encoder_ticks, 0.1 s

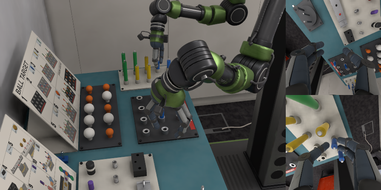R joints -8 -8 115 34 -86 123, 428 -106 51, 0 0 -100, -35 -94 0, 19, tips 0 -19 145, 12 18 146, -12 17 146. L joints 42 22 106 41 -110 126, 489 501 207, 0 0 -100, 84 -54 0, 48, tips 0 33 146, 12 -32 147, -12 -32 147. Torso joints 697. Base. Camera 616 1215 843, -7 -81 -59, -99 12 -4
1953,1960,3361,2440,1065,3448,19,0,-19,145,12,18,146,-12,17,146,2530,2302,3251,2517,799,3480,48,0,33,146,12,-32,147,-12,-32,147,697,0,0,2048

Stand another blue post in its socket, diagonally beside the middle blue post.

1950,1961,3359,2440,1068,3449,13,0,-15,145,12,14,146,-12,12,146,2530,2302,3251,2517,799,3480,48,0,33,146,12,-32,147,-12,-32,147,697,0,0,2048
